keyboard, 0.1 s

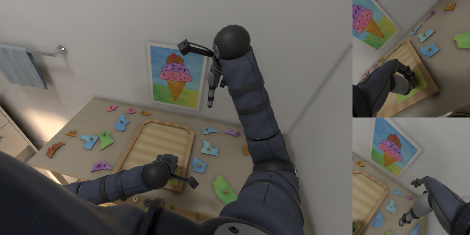R 129 327 470, 0 100 0, 25 0 97, 96, tips 15 -12 123, 24 105 124, 6 106 125, -10 40 66, -21 38 60. L 0 627 344, -1 100 5, -25 4 -97, 1, tips 15 -39 124, 25 -54 125, 5 -54 125, -10 -42 56, -22 -42 51. Base. Camera 656, 2 68 73, 100 -4 0

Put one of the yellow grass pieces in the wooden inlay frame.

L> z7 thumb 0 11 2 index 0 -9 1 middle 0 -7 1 ring 0 1 4 little 0 1 4
